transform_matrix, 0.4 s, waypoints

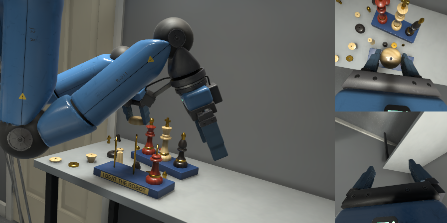R 375 -358 281, 41 -20 -89, 49 87 3, 94. L 484 118 216, 43 20 -88, 42 -91 0, 58. Base. Camera -95 -835 467, 58 79 -19, 81 -57 10
right matrix: -0.768 0.490 0.412 0.375 0.448 0.871 -0.200 -0.358 -0.458 0.031 -0.889 0.281; gripper: 0.094
left matrix: 0.798 0.421 0.430 0.484 0.372 -0.907 0.198 0.118 0.474 0.002 -0.881 0.216; gripper: 0.058
base: 0.000 0.000 0.000

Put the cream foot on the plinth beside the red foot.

right matrix: -0.768 0.490 0.413 0.375 0.448 0.871 -0.200 -0.358 -0.458 0.031 -0.889 0.281
left matrix: 0.804 0.408 0.433 0.468 0.360 -0.913 0.192 0.087 0.473 0.002 -0.881 0.197; gripper: 0.048
base: 0.000 0.000 -0.001
